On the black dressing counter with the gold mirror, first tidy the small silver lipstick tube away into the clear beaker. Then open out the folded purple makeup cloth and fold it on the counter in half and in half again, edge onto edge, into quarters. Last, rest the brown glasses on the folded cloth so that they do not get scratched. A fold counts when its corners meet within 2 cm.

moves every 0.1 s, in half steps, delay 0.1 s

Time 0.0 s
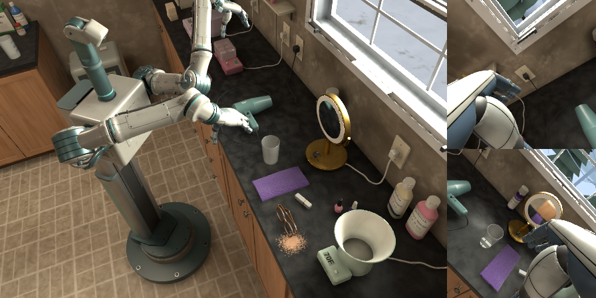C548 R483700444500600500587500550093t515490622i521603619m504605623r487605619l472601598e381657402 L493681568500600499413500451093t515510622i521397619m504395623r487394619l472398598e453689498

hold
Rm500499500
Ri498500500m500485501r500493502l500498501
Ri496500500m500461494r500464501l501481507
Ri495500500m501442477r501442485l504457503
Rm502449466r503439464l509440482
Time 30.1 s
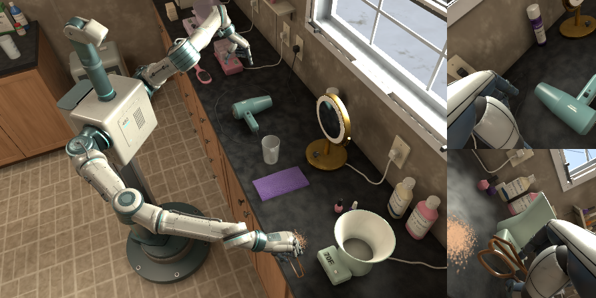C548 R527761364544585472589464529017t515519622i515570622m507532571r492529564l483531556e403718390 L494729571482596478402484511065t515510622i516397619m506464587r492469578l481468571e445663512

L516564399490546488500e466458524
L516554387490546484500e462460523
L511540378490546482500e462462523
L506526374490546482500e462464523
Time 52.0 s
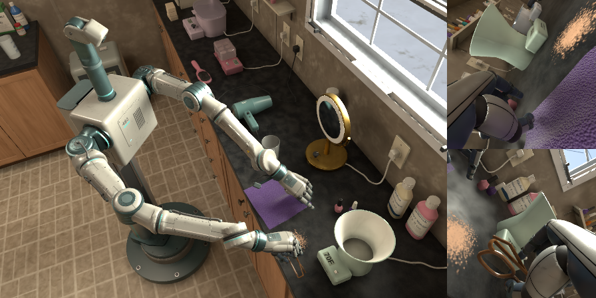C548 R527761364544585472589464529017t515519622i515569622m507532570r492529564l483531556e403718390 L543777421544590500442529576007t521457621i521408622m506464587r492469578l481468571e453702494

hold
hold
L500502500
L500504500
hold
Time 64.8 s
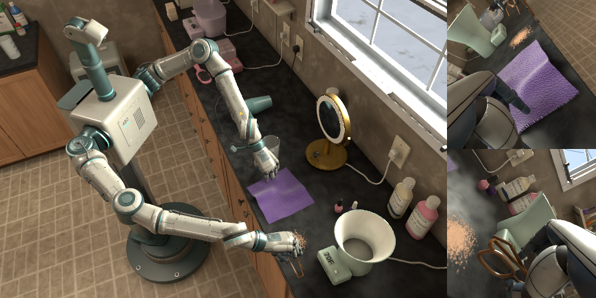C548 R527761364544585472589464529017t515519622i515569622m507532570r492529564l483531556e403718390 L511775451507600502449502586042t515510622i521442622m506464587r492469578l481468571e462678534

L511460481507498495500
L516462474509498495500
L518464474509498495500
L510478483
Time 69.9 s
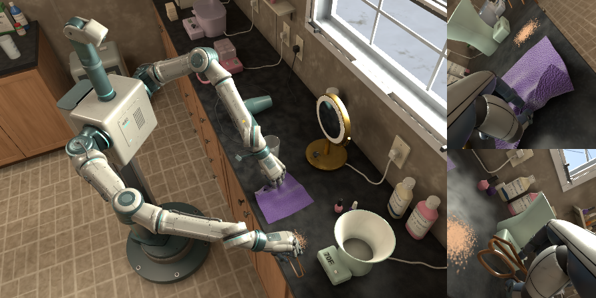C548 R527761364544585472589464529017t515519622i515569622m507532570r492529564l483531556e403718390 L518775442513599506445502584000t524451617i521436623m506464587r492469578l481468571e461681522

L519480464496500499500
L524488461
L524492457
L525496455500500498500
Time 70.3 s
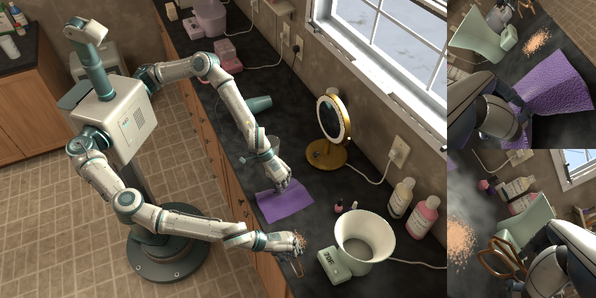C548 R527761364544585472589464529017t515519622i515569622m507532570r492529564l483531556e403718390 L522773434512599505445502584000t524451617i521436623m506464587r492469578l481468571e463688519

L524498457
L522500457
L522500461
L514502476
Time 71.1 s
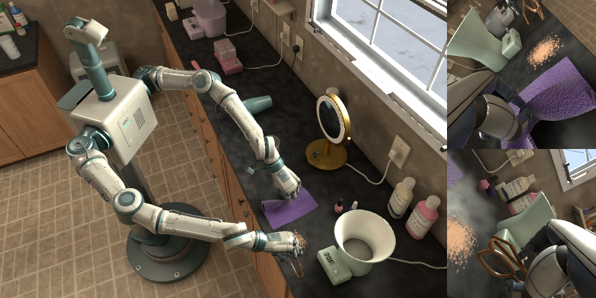C548 R527761364544585472589464529017t515519622i515569622m507532570r492529564l483531556e403718390 L528773424513599505445503584000t524451617i521436623m506464587r492469578l481468571e462698510

hold
hold
hold
hold
L492494513501500496500
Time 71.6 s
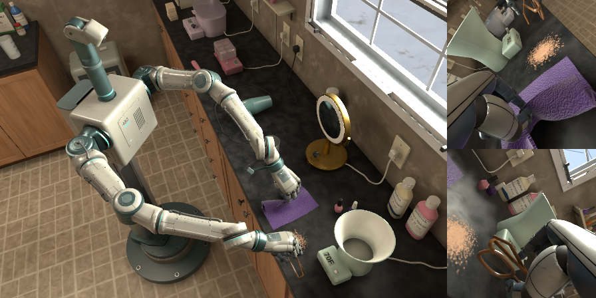C548 R527761364544585472589464529017t515519622i515569622m507532570r492529564l483531556e403718390 L528773424513599505445503584000t524451617i521436623m506464587r492469578l481468571e462698510

Rt499511498 L482488528503500494500e500452526
L479486537503500494500e498446530
L479488537503500494500e493448523
L479492535503500496500
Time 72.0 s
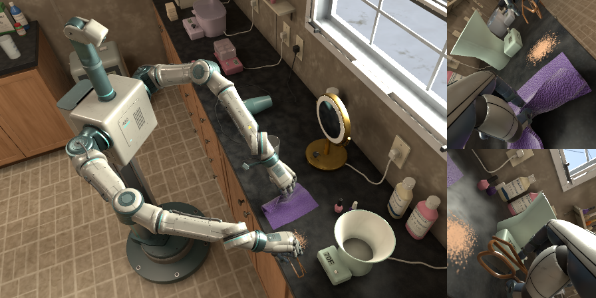C548 R527761364544585472589464529017t513519622i515570622m507532570r492529564l483531556e403718390 L523770432518598507445504584000t524451617i521436623m506464587r492469578l481468571e461687515

L479496535502500498500
L479500537
Rt502511498 L479502537
L481504536
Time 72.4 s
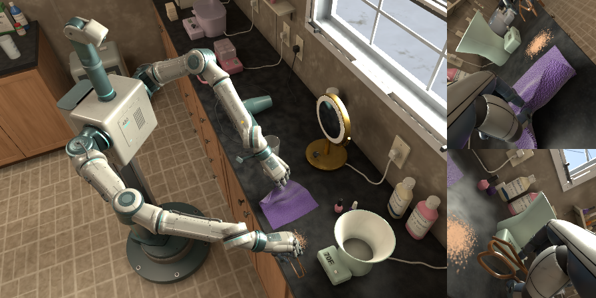C548 R527761364544585472589464529017t514519622i515570622m507532570r492529564l483531556e403718390 L520770439519598508445504584000t524451617i521436623m506464587r492469578l481468571e458678519

L481508534
L482512530
L484514526e483478490
L490508515e489488492
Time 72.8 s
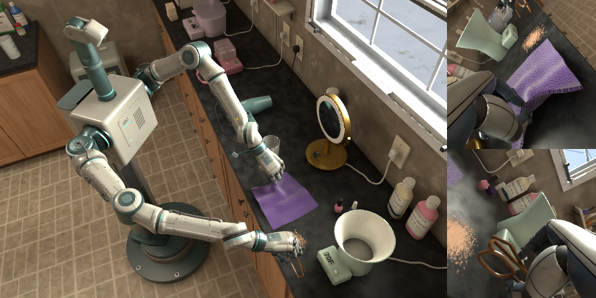C548 R527761364544585472589464529017t514519622i515569622m507532570r492529564l483531556e403718390 L516772446519598508445504584000t524451617i521436623m506464587r492469578l481468571e455672518

Le496496497
L500502500e502502502
Le502502502
hold
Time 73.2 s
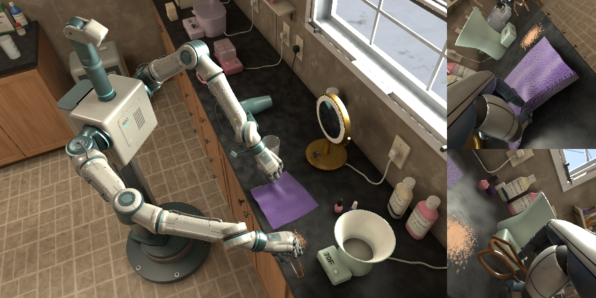C548 R527761364544585472589464529017t514519622i515569622m507532570r492529564l483531556e403718390 L516773446519598508445504584000t524451617i521436623m506464587r492469578l481468571e454672518

hold
L506478489504498501500
L511458477506498501500
L516454470504500503500
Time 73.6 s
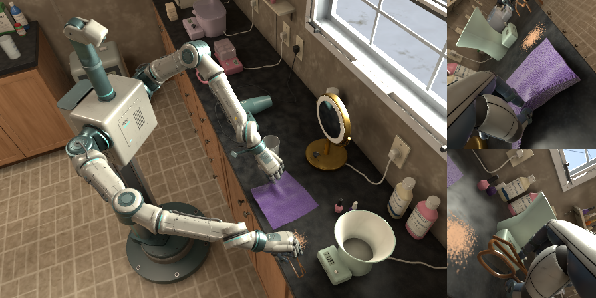C548 R527761364544585472589464529017t514519622i515569622m507532570r492529564l483531556e403718390 L517767443518598511445501583000t524451617i521436623m506464587r492469578l481468571e456673521

L517462464502500502500
L520472456
L523480451
L525492449500500498500
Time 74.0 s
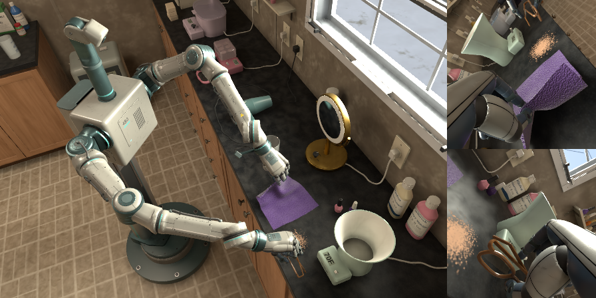C548 R527761364544585472589464529017t514519622i515569622m507532570r492529564l483531556e403718390 L522761433517598511445500583000t523450617i521436623m506464587r492469578l481468571e459679518

L525500451499500496500
L523510449497500494500
L521514452497500492500
L512512471
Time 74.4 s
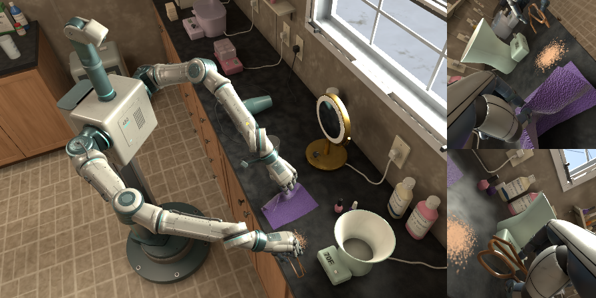C548 R527761364544585472589464529017t514519622i515569622m507532570r492529564l483531556e403718390 L526763423521597510445503583000t523450617i521436623m506464587r492469578l481468571e459688509

L505504491499500496500
hold
hold
hold
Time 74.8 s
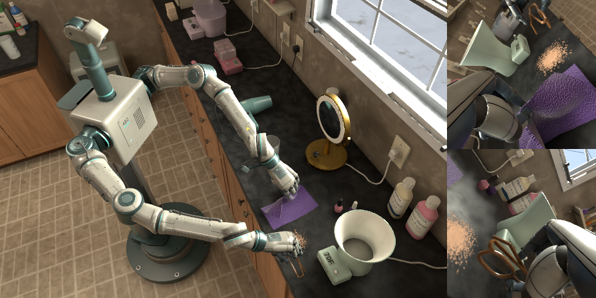C548 R527761364544585472589464529017t514519622i515569622m507532570r492529564l483531556e403718390 L527764423522597510445504583000t523450617i521436623m506464587r492469578l481468571e459689508

hold
hold
hold
hold
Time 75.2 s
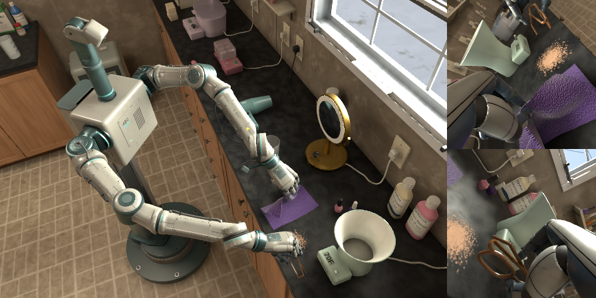C548 R527761364544585472589464529017t514519622i515569622m507532570r492529564l483531556e403718390 L527764423522597510445505583000t523450617i521436623m506464587r492469578l481468571e459689508

hold
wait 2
L506512489503510496500
L511522477505522491500
L512530473506526487500
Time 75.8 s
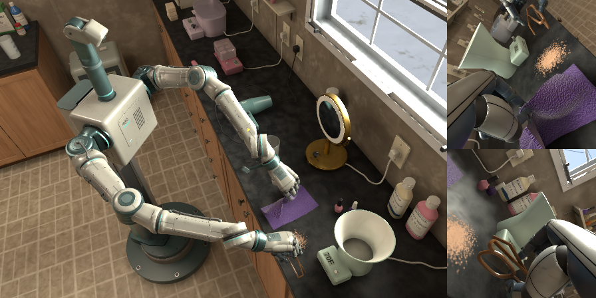C548 R527761364544585472589464529017t514519622i515569622m507532570r492529564l483531556e403718390 L529767420527596509454505589000t524450617i521436623m506464587r492469578l481468571e459694506

L512532475504526484500
L509532481504528484500
L508528487504528484500
L505518493502518488500
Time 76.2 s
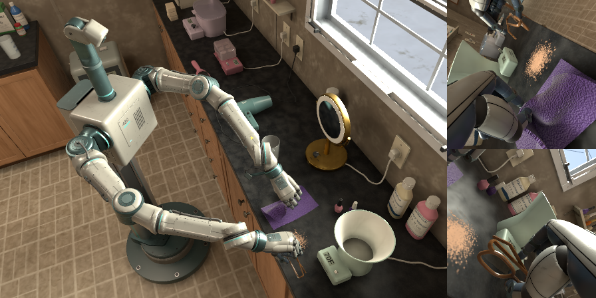C548 R527761364544585472589464529017t514519622i515569622m507532570r492529564l483531556e403718390 L531773416540592506473506596000t524450617i521435623m506464587r492469578l481468571e460702505

Rt502512498 L502508498
hold
hold
hold
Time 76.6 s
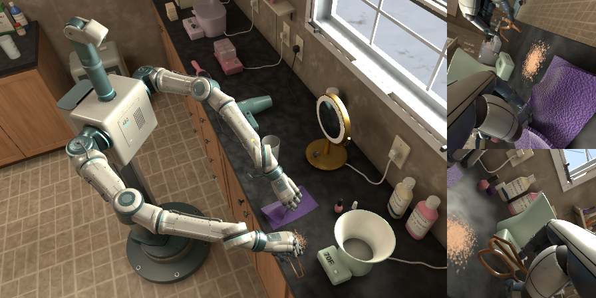C548 R527761364544585472589464529017t515519622i515570622m507532570r492529564l483531556e403718390 L531773416541591505474507596000t524450617i521435623m506464587r492469578l481468571e460703505

hold
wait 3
Lt497507504i499493500
Li499489501
Li500489501
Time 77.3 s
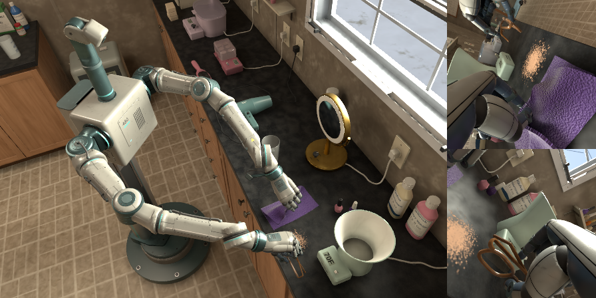C548 R527761364544585472589464529017t515519622i515570622m507532570r492529564l483531556e403718390 L531773416541591505474507596000t522454619i520430624m506464587r492469578l481468571e460703505

Li500489500
Lt500501501i500489500
Li500489499
Li500491499
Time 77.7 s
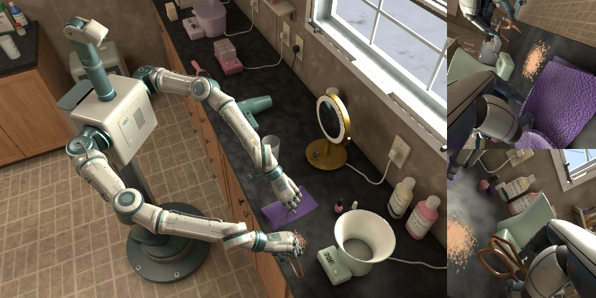C548 R527761364544585472589464529017t515519622i515570622m507532570r492529564l483531556e403718390 L531773416541591505474507596002t521457621i521418624m506464587r492469578l481468571e460703505

hold
hold
hold
hold
L503504494491490505500
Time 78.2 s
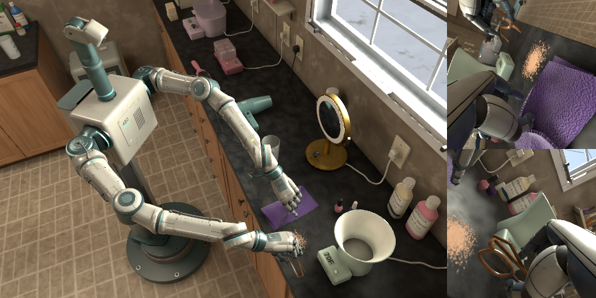C548 R527761364544585472589464529017t515519622i515570622m507532570r492529564l483531556e403718390 L531773416541591505474507596005t521457621i521411623m506464587r492469578l481468571e460703505

Rt500511498 L506506489483480508500
L506508487479476507500e495506489
L506504485481478507500
L504496482487484506500
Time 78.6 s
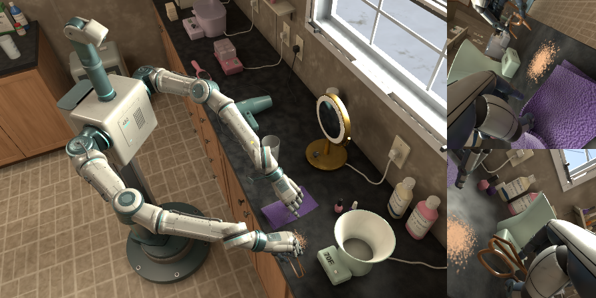C548 R527761364544585472589464529017t515519622i515570622m507532570r492529564l483531556e403718390 L532775413535594498458517589005t521457621i521411623m506464587r492469578l481468571e459705502

L505482480494492503500
L497468490496494501500
L488460502496490501500
L475468521491482505500
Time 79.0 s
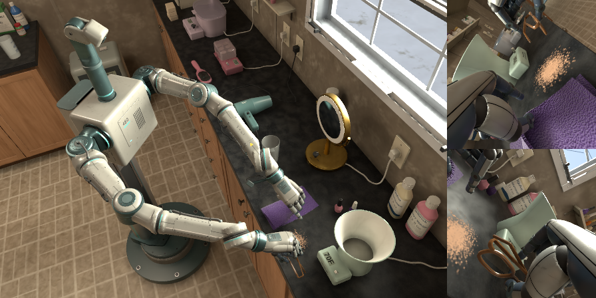C548 R527761364544585472589464529017t515519622i515570622m507532570r492529564l483531556e403718390 L532770410533594497452520586005t521457621i521411623m506464587r492469578l481468571e458700501

L465482533487476508500
L464490541486474510500
L466492542486474510500
L482494530491482507500
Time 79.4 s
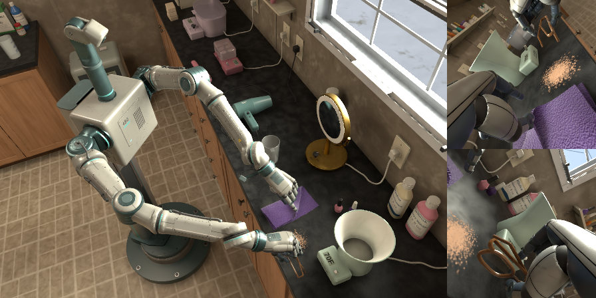C548 R527761364544585472589464529017t515519622i515570622m507532570r492529564l483531556e403718390 L525766418528596494437524574005t521457621i521411623m506464587r492469578l481468571e446681495

L494496511
hold
hold
hold
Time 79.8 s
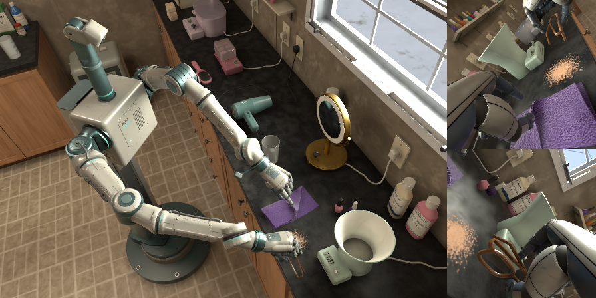C548 R527761364544585472589464529017t515519622i515570622m507532570r492529564l483531556e403718390 L524766420527596493433524570005t521457621i521411623m506464587r492469578l481468571e443679493

hold
L496500497
L496500497
hold
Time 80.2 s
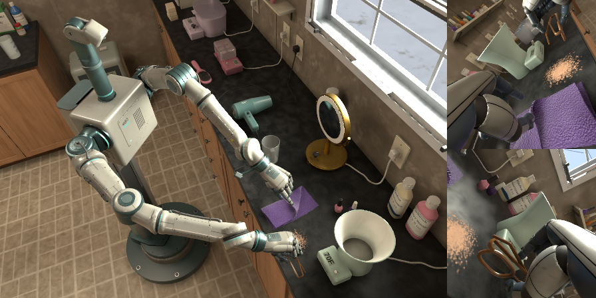C548 R527761364544585472589464529017t515519622i515570622m507532570r492529564l483531556e403718390 L523766420527596493433524570005t521457621i521411623m506464587r492469578l481468571e443679493

hold
Lt501493496i500502500
Li500512501
Li502510501
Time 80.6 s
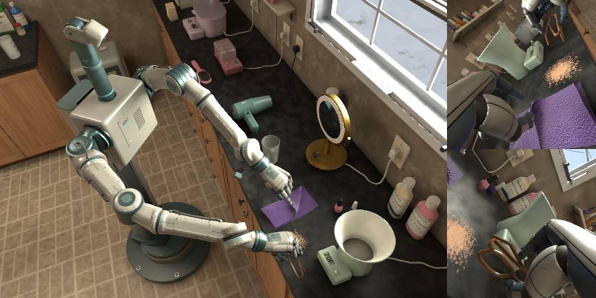C548 R527761364544585472589464529017t515519622i515570622m507532570r492529564l483531556e403718390 L523766420527596493433524570000t522452618i521414623m506464587r492469578l481468571e442679493

hold
Li501507500
Li500508500
hold
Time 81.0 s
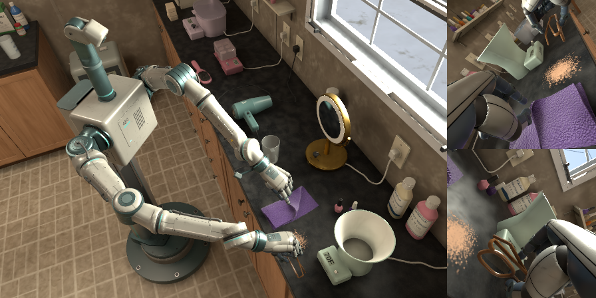C548 R527761364544585472589464529017t515519622i515570622m507532570r492529564l483531556e403718390 L523766420527596493433524570000t522450617i522427624m506464587r492469578l481468571e443679493

Li499507500
Li499508499
Li499509499
Li500510498
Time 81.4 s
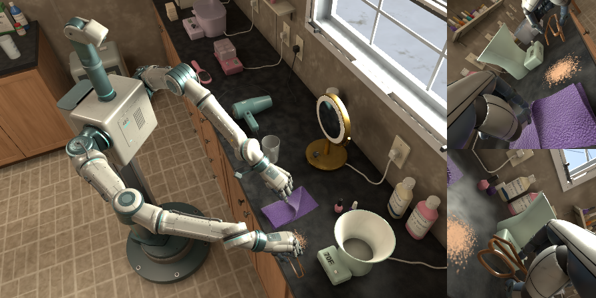C548 R527761364544585472589464529017t515519622i515570622m507532570r492529564l483531556e403718390 L523766420527596493433524570000t522450617i521436623m506464587r492469578l481468571e443679493

hold
hold
Li499504499
L502500500i499505499
L504500503
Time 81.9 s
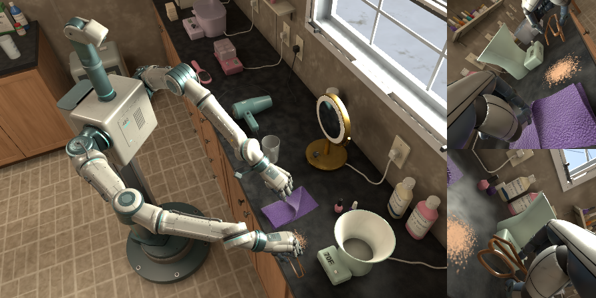C548 R527761364544585472589464529017t515519622i515570622m507532570r492529564l483531556e403718390 L523766420527596493433524570000t522451618i521440622m506464587r492469578l481468571e443679493

Li500503500
Li500502500
hold
hold
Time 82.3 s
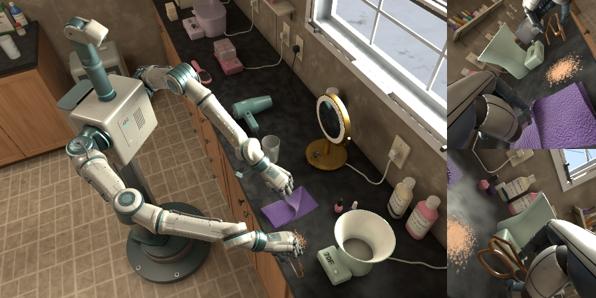C548 R527761364544585472589464529017t515519622i515570622m507532570r492529564l483531556e403718390 L523766420527596493433524570000t522452618i521440622m506464587r492469578l481468571e443679493

L498524486510498501500
L497544475518498504500
L506548485514498504500
L511540495506498499500
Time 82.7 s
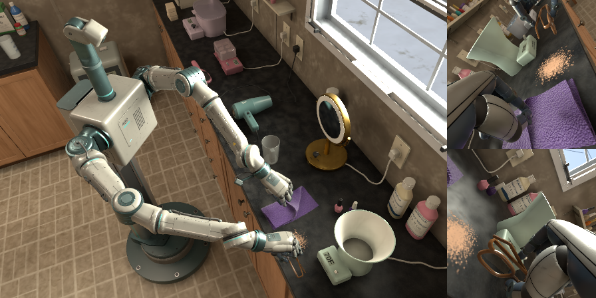C548 R527761364544585472589464529017t515519622i515570622m507532570r492529564l483531556e403718390 L523773417524597501432516571000t522452618i521440622m506464587r492469578l481468571e451688496

L518524504503496492500e498524486
L527510512502496488500e496516487
L534504517500494484500e497512490
L536504517500494484500e501514492
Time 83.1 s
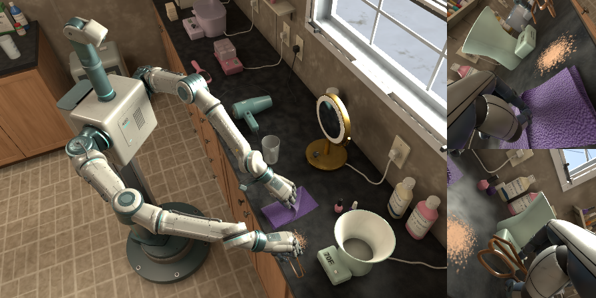C548 R527761364544585472589464529017t515519622i515570622m507532570r492529564l483531556e403718390 L529776419532595504431521569000t522452618i521440622m506464587r492469578l481468571e450692494

Rt499511497 L538502515502496488500e510520501
L540500514501498494500e515524510
L541500512501498496500e518530515
L541500510499498494500
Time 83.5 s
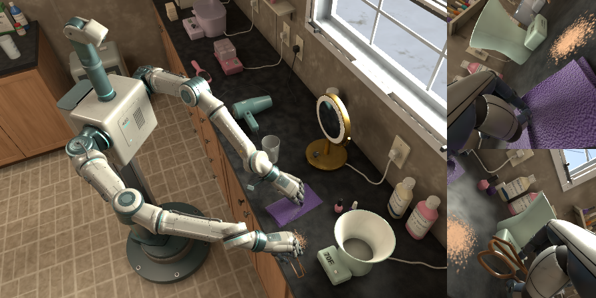C548 R527761364544585472589464529017t514519621i515570622m507532570r492529564l483531556e403718390 L537776422537593505430524568000t522452618i521440622m506464587r492469578l481468571e453697495

L542500506497500490500
L540498500496500485500
Rt502511498 L533488495496498487500
L529472494497498492500
